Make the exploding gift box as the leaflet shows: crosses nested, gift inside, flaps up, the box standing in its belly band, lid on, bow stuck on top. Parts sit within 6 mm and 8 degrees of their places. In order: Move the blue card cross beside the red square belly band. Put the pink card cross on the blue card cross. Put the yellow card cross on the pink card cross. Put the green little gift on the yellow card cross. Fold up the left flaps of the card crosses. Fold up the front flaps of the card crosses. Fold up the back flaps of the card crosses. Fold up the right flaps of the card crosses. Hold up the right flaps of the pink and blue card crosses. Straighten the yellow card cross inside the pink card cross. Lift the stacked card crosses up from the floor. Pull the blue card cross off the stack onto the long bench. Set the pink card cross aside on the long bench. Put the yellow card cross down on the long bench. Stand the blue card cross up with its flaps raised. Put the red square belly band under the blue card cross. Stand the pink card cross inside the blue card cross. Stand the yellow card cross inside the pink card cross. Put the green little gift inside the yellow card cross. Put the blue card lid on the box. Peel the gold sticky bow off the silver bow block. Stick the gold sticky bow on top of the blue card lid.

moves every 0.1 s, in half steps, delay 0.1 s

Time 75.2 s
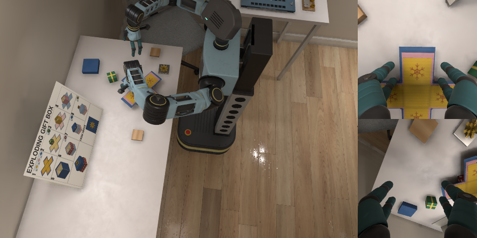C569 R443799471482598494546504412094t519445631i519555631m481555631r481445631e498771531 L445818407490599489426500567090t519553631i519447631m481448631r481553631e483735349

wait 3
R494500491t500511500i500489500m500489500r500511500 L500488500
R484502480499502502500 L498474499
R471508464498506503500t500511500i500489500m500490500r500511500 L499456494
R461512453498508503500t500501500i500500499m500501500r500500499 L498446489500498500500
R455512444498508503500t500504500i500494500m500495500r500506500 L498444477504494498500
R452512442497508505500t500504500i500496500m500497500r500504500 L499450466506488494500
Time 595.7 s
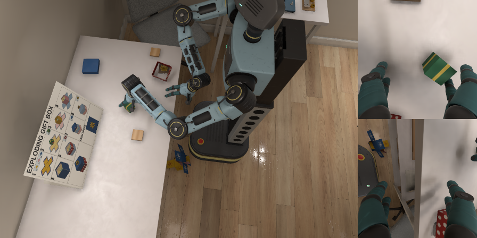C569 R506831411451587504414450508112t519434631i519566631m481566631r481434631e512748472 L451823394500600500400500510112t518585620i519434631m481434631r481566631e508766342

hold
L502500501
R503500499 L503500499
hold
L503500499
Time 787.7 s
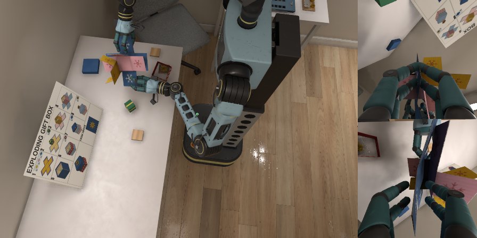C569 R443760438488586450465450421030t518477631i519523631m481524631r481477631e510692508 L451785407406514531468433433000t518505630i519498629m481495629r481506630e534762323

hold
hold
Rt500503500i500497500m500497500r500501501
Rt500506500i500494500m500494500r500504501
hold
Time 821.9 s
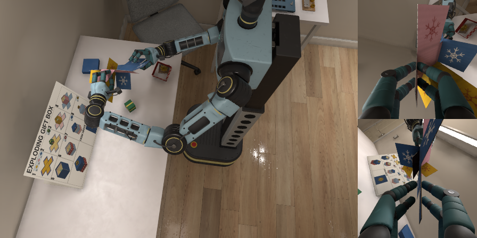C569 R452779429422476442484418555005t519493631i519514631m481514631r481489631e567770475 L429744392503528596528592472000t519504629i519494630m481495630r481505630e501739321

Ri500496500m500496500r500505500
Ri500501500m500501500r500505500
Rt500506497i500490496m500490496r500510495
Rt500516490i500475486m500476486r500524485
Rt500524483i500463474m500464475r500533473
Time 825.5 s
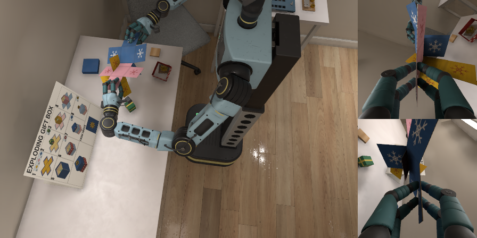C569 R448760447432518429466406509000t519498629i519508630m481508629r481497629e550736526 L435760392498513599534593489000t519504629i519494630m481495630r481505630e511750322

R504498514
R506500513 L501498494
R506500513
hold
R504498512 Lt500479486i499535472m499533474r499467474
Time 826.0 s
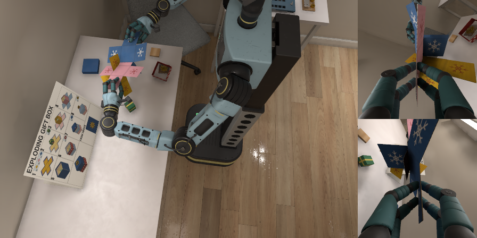C569 R449760448432518429466406509000t519498629i519509630m481508629r481497629e551736526 L435760393498513599534593489000t519504629i519493630m481495630r481505630e511750322

R504498514
R504498514
R504498514
R504498514
R504498514
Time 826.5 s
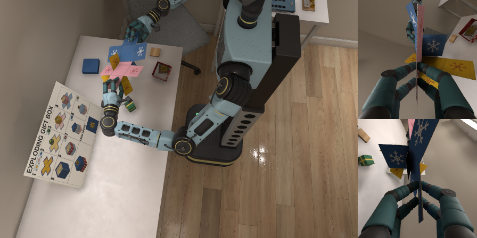C569 R449760449432518429466406509000t519498629i519509630m481508629r481497629e552736526 L435760393498513599534593489000t519504629i519493630m481495630r481505630e511750322

R504500514
R504500514
R506500513
R506498513
R504498514
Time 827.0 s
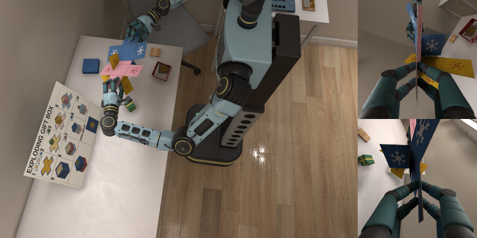C569 R449760450432518429466406509000t519498629i519509630m481508629r481497629e552737526 L435760393498513599534593489000t519504629i519493630m481495630r481505630e511750322

R504498514
R504498516t499522485i500464471
hold
hold
R504500514 Lt500478485i500535473
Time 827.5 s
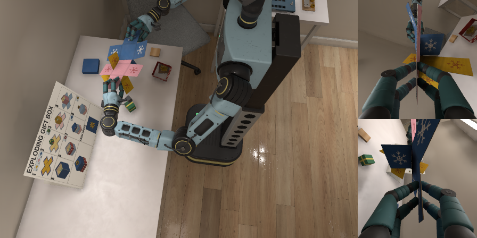C569 R449760450432518429466406509000t519498629i519509630m481508629r481497629e553737527 L435760393498513599534593489000t519504629i519493630m481495630r481505630e511750322

R504500514
R504500516
hold
Rt500523484i500464473m500465474r500533473
R504498514
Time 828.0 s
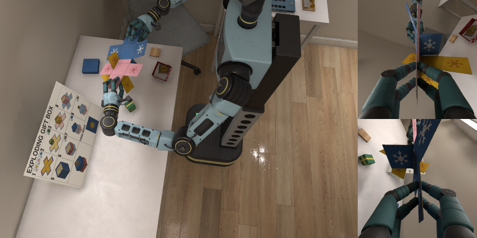C569 R449760451432518429466406509000t519498629i519509630m481508629r481497629e553737527 L435760394498513599534593489000t519504629i519493631m481495630r481505630e511750323

R504498514
R504498516
hold
hold
R504498516
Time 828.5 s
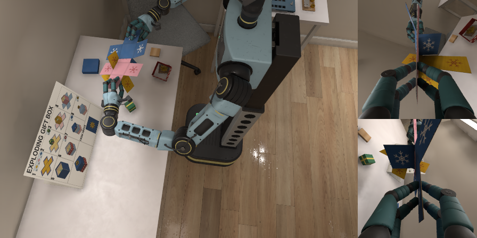C569 R450760451432518429466406509000t519498629i519509630m481508630r481497629e553737527 L435760394498513599534593489000t519504629i519493631m481495630r481505630e511750323

hold
hold
hold
R504498516
hold
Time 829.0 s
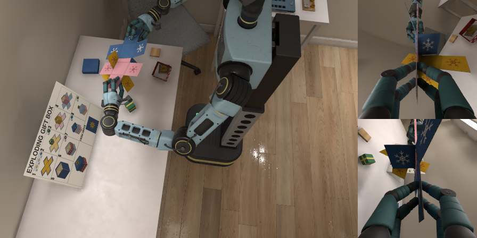C569 R450760452432518429466406509000t519498629i519509630m481508630r481497629e554737527 L435760394498513599534593489000t519504629i519493631m481495630r481505630e511750323

hold
hold
hold
R506498515
hold
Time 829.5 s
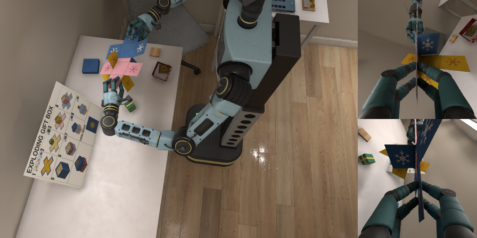C569 R450760452432518429466406509000t519498629i519509630m481508630r481497629e554737527 L435760394498513599534593489000t519504629i519493631m481495630r481505630e511750323

hold
hold
hold
hold
R504498516
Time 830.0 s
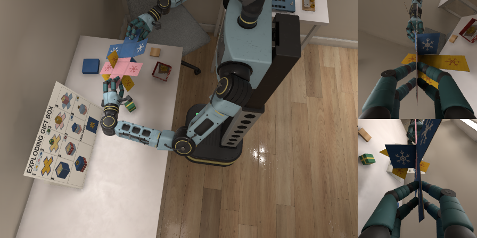C569 R450760452432518429466406509000t519498629i519509630m481508630r481497629e554737527 L435760394498513599534593489000t519504629i519493631m481495630r481505630e511750323

hold
hold
hold
hold
hold
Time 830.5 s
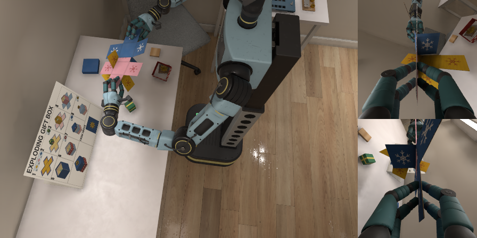C569 R450760452432518429466406509000t519498629i519509630m481508630r481497629e554737527 L435760394498513599534593489000t519504629i519493631m481495630r481505630e511750323

R504500516
hold
hold
hold
hold
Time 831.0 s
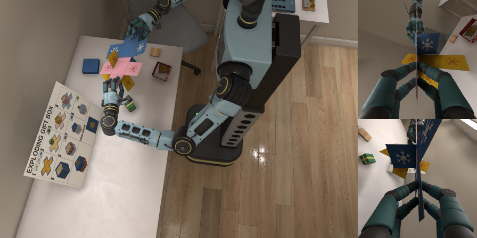C569 R450760453432518429466406509000t519498629i519509630m481508630r481497629e554737527 L435760394498513599534593489000t519504629i519493631m481495630r481505630e511750323

hold
R504498516
hold
hold
hold
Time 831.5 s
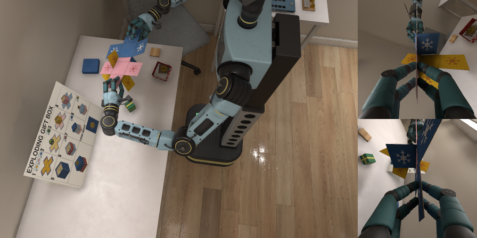C569 R450760453432518429466406509000t519498629i519509630m481508630r481497629e555737527 L435760394498513599534593489000t519504629i519493631m481495630r481505630e511750323

hold
hold
hold
hold
R504498514
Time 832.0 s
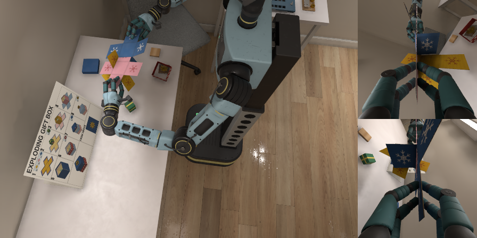C569 R450760453432518429466406509000t519498629i519509630m481508630r481497629e555737527 L435760394498513599534593489000t519504629i519493631m481495630r481505630e511750323

hold
hold
hold
hold
hold
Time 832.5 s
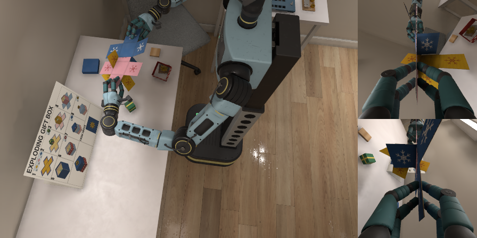C569 R450760453432518429466406509000t519498629i519509630m481508630r481497629e555737527 L435760394498513599534593489000t519504629i519493631m481495630r481505630e511750323

hold
hold
hold
hold
hold
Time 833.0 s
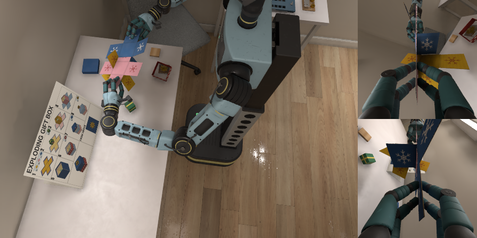C569 R450760453432518429466406509000t519498629i519509630m481508630r481497629e555737527 L435760394498513599534593489000t519504629i519493631m481495630r481505630e511750323

hold
hold
hold
hold
hold
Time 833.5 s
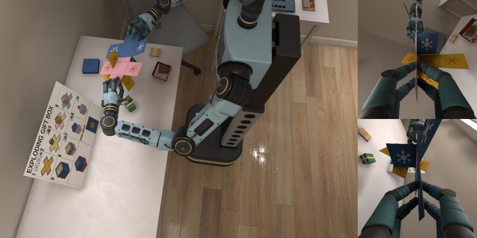C569 R450760453432518429466406509000t519498629i519509630m481508630r481497629e555737527 L435760394498513599534593489000t519504629i519493631m481495630r481505630e511750323

hold
hold
hold
hold
hold
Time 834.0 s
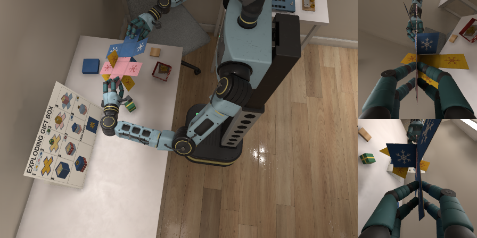C569 R450760453432518429466406509000t519498629i519509630m481508630r481497629e555737527 L435760394498513599534593489000t519504629i519493631m481495630r481505630e511750322

hold
hold
hold
hold
hold
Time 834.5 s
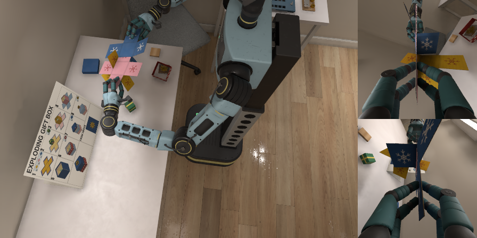C569 R450760453432518429466406509000t519498629i519509630m481508630r481497629e555737527 L435760393498513599534593489000t519504629i519493631m481495630r481505630e511750322

hold
hold
hold
hold
hold
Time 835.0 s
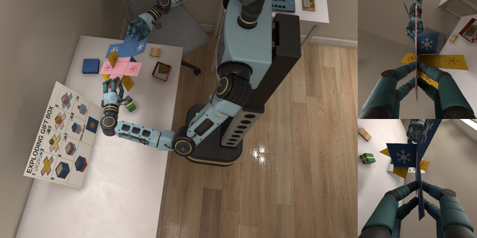C569 R450760453432518429466406509000t519498629i519509630m481508630r481498629e555737527 L435760393498513599534593489000t519504629i519493631m481495630r481505630e511750322

hold
hold
hold
hold
hold
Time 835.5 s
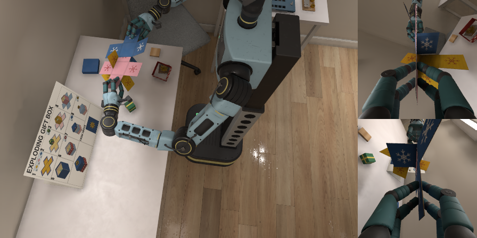C569 R450760453432518429466406509000t519498629i519509630m481508630r481498629e555737527 L435760393498513599534593489000t519504629i519493631m481495630r481505630e511750322

hold
hold
hold
hold
hold
R504498512
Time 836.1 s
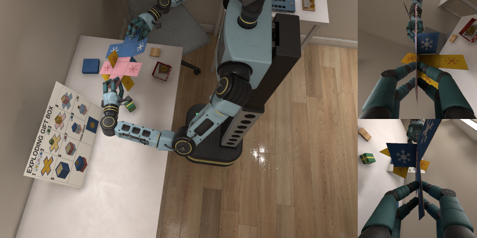C569 R450760453432518429466406509000t519498629i519509630m481508630r481498629e555737527 L435760393498513599534593489000t519504629i519493631m481495630r481505630e511750322

R504498516
R506498517
hold
R504500516
R504498516
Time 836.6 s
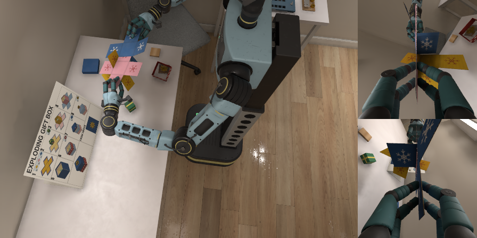C569 R450760454432518429466406509000t519498629i519509630m481508630r481498629e555737527 L435760394498513599534593489000t519504629i519493631m481495630r481505630e511750322

R504498516
R504498518
hold
hold
R504498518
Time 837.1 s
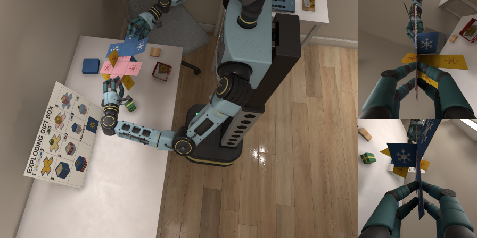C569 R450760454432518429466406509000t519498629i519509630m481508630r481497629e556737527 L435760394498513599534593489000t519504629i519493631m481495630r481505630e511750323

hold
hold
hold
R504498518
hold
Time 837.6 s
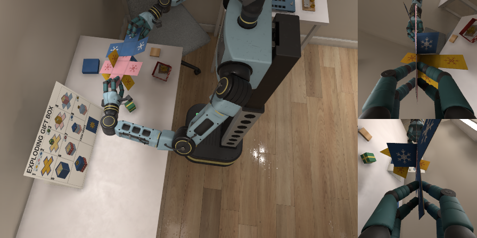C569 R451760455432518429466406509000t519498629i519509630m481508630r481497629e556737527 L435760394498513599534593489000t519504629i519493631m481495630r481505630e511750323

hold
R504500518
hold
hold
R504498518
hold
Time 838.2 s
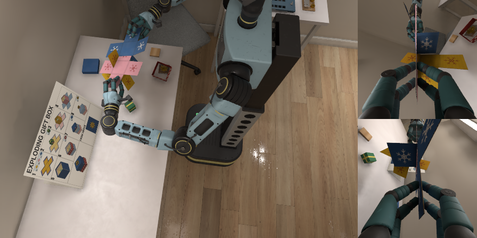C569 R451760455432518429466406509000t519498629i519509630m481508630r481497629e556737527 L435760394498513599534593489000t519504629i519493631m481495630r481505630e511750323

hold
R504498518
hold
hold
R504498518
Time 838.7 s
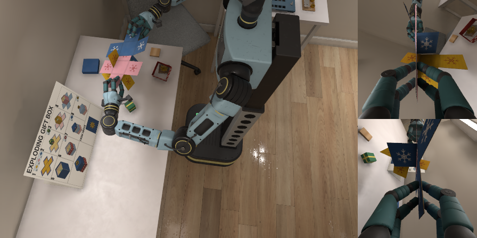C569 R451760455432518429466406509000t519498629i519509630m481508630r481497629e556737527 L435760394498513599534593489000t519504629i519493631m481495630r481505630e511750323

hold
R504498518
hold
R504498518
hold
R504498518
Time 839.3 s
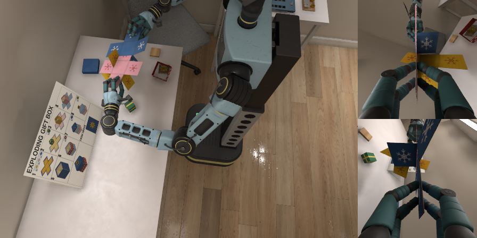C569 R451760456432518429466406509000t519498629i519509630m481508630r481497629e557737527 L435760394498513599534593489000t519504629i519493631m481495630r481505630e511750323

hold
R504500518
hold
R504498518
R504498518
hold
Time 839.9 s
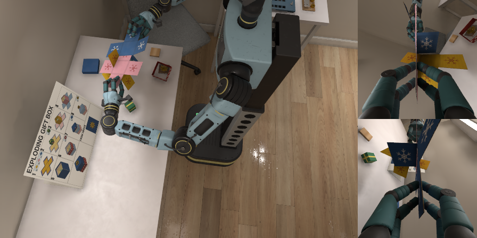C569 R451760456432518429466406509000t519498629i519509630m481508630r481497629e557737527 L435760394498513599534593489000t519504629i519493631m481495630r481505630e511750323

hold
R504498518
hold
R504498518
hold
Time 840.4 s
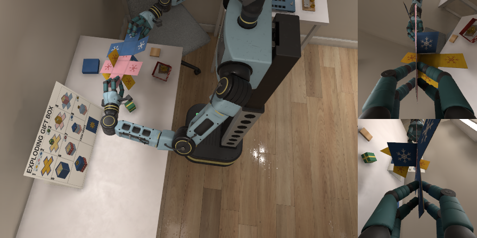C569 R451760456432518429466406509000t519498629i519509630m481508630r481497629e557737527 L435760394498513599534593489000t519504629i519493631m481495630r481505630e511750323

hold
R504498518
hold
R505498520
hold
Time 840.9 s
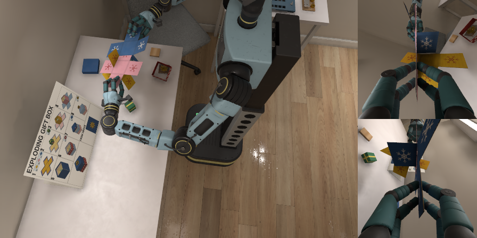C569 R451760456432518429466406509000t519498629i519509630m481508630r481497629e557737527 L435760394498513599534593489000t519504629i519493631m481495630r481505630e511750323

R504500518
hold
hold
R504498518
hold
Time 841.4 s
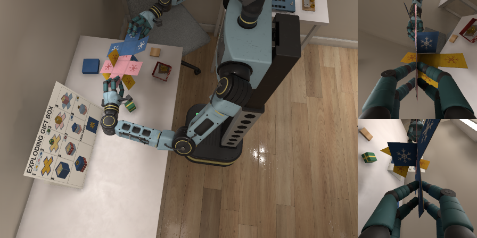C569 R451760456432518429466406509000t519498629i519509630m481508630r481497629e557737527 L435760394498513599534593489000t519504629i519493631m481495630r481505630e511750323

hold
hold
R505498520
hold
hold
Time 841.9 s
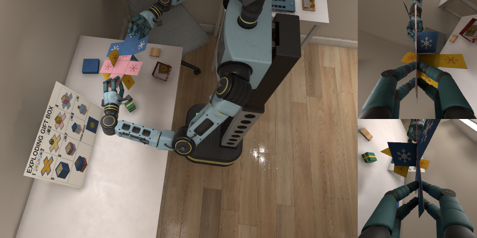C569 R451760457432518429466406509000t519498629i519509630m481508630r481497629e557737527 L435760394498513599534593489000t519504629i519493631m481495630r481505630e511750323

hold
hold
hold
hold
hold
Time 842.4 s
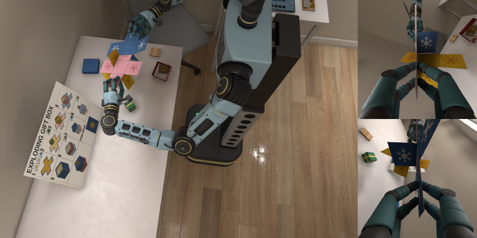C569 R451760457432518429466406509000t519498629i519509630m481508630r481497629e558737527 L435760394498513599534593489000t519504629i519493631m481495630r481505630e511750323

R504500518
hold
hold
R504498518
hold
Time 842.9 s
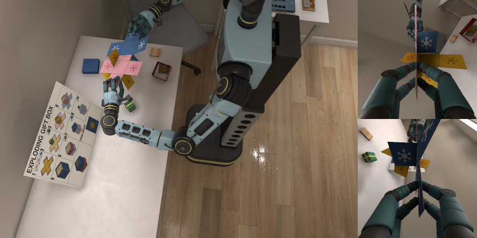C569 R451760457432518429466406509000t519498629i519509630m481508630r481497629e558737527 L435760394498513599534593489000t519504629i519493631m481495630r481505630e511750323

R504498518
hold
R504498518
hold
hold
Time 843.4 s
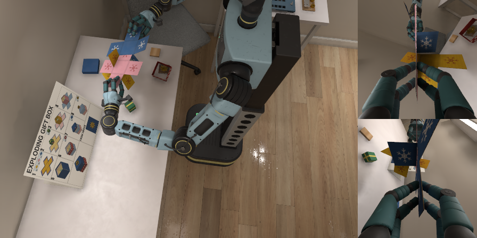C569 R451760457432518429466406509000t519498629i519509630m481508630r481497629e558737527 L435760394498513599534593489000t519504629i519493631m481495630r481505630e511750323

hold
hold
hold
hold
hold
hold
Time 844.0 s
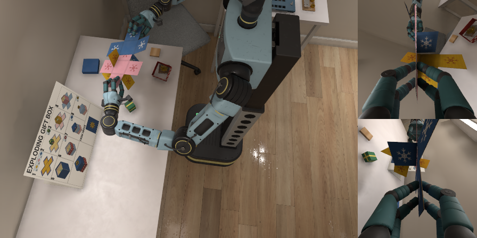C569 R451760457432518429466406509000t519498629i519509630m481508630r481498629e558737527 L435760394498513599534593489000t519504629i519493631m481495630r481505630e511750323

hold
hold
hold
hold
hold
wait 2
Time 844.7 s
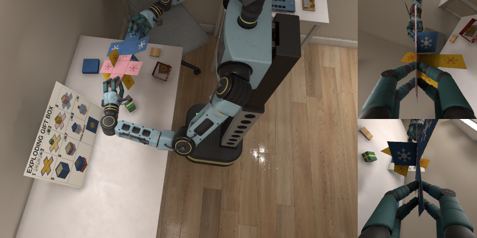C569 R451760458432518429466406509000t519498629i519509630m481508630r481498629e558737527 L435760394498513599534593489000t519503629i519493631m481495630r481505630e511750323

hold
hold
hold
hold
hold
hold
